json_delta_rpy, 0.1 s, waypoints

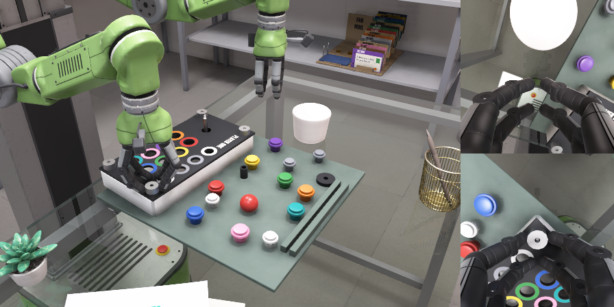R 426 -138 68, 0 0 -100, -78 -63 0, 23, tips 18 -18 147, 18 20 147, -18 9 147, -18 -9 147. L 469 225 111, 0 0 -100, 35 -94 0, 5, tips 19 11 147, 18 -11 147, -18 -11 147, -18 11 146. Base. Camera 912 -600 551, -47 69 -55, 84 55 -2

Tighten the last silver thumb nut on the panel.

{"right": {"position": {"x": 9.5, "y": 3.8, "z": -2.0}, "rotation": {"roll": -0.1, "pitch": 0.1, "yaw": -31.0}, "grip": 0.08, "thumb": {"thumb_x": 0.0, "thumb_y": 6.8, "thumb_z": -1.9}, "index": {"index_x": 0.0, "index_y": -9.9, "index_z": -3.0}, "middle": {"middle_x": 0.0, "middle_y": -9.5, "middle_z": -4.4}, "ring": {"ring_x": 0.0, "ring_y": 8.8, "ring_z": -3.4}}, "left": {"position": {"x": 0.1, "y": 0.3, "z": -0.9}, "grip": 0.03, "index": {"index_x": 0.0, "index_y": 0.1, "index_z": -0.1}, "middle": {"middle_x": 0.0, "middle_y": -0.1, "middle_z": 0.0}, "ring": {"ring_x": 0.0, "ring_y": -1.3, "ring_z": 0.2}}, "base": {"forward": 0.1, "left": -0.5, "turn_left": 0.0}}
